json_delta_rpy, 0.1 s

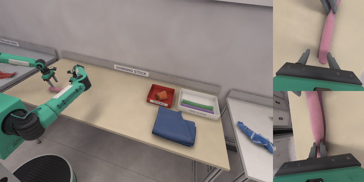R 632 -32 36, -58 17 -80, 82 13 -56, 11. L 625 136 70, 12 -23 -96, -98 -15 -9, 61. Base. Camera -225 -852 901, 76 18 -62, 28 -96 7

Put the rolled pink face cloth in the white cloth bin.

{"right": {"position": {"x": 0.6, "y": -0.3, "z": -1.8}, "rotation": {"roll": -1.1, "pitch": 4.6, "yaw": -0.1}, "grip": 0.03}, "left": {"position": {"x": -9.1, "y": -1.0, "z": -1.4}, "rotation": {"roll": 0.4, "pitch": -1.5, "yaw": -0.2}, "grip": 0.58}}
